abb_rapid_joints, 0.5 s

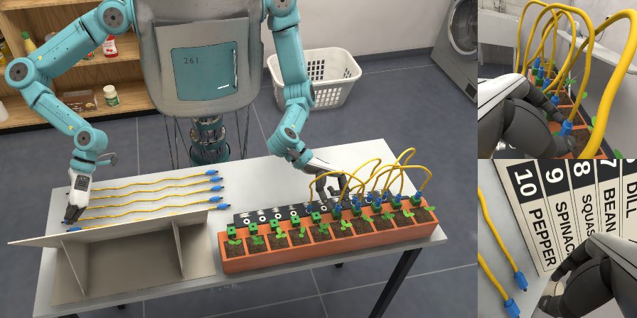R joints 31 67 -53 114 7 -72 45, 456 -445 68, 3 -58 -82, 100 2 3, 14, tips 15 26 124, 15 67 125, 7 43 74. L joints 29 12 -29 91 -37 -83 136, 607 270 115, 82 2 -58, 2 -100 0, 12, tips 15 -27 124, 15 -66 126, 6 -43 74. Torso joints 332. Base. Camera 1203 -108 987, -68 13 -72, 20 98 -1
T_ROB_R: MoveAbsJ [30.6,67.3,-52.6,114.1,7.3,-72.1,44.6], vmax, fine, tool0;
T_ROB_R: g_MoveTo 13.8;
T_ROB_R: Set_thumb [14.5,26.4,124.4];
T_ROB_R: Set_index [15.0,67.3,125.3];
T_ROB_R: Set_middle [6.5,43.1,73.7];
T_ROB_L: MoveAbsJ [29.2,12.4,-29.4,91.3,-37.2,-83.3,135.9], vmax, fine, tool0;
T_ROB_L: g_MoveTo 12.4;
T_ROB_L: Set_thumb [15.0,-27.3,124.3];
T_ROB_L: Set_index [15.2,-66.2,125.7];
T_ROB_L: Set_middle [6.5,-43.2,74.1];
Set_torso [331.8];
Set_base [0.0,0.0,0.0];

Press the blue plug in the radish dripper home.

T_ROB_R: Set_thumb [14.7,26.5,124.4];
T_ROB_R: Set_index [14.9,67.3,125.1];
T_ROB_R: Set_middle [6.5,43.2,74.0];
T_ROB_L: MoveAbsJ [29.9,12.1,-29.3,90.1,-37.1,-82.8,135.9], vmax, fine, tool0;
T_ROB_L: g_MoveTo 5.7;
T_ROB_L: Set_thumb [15.0,-32.3,124.3];
T_ROB_L: Set_index [15.2,-60.2,125.7];
T_ROB_L: Set_middle [6.4,-43.2,74.3];
Set_base [0.0,0.1,0.0];
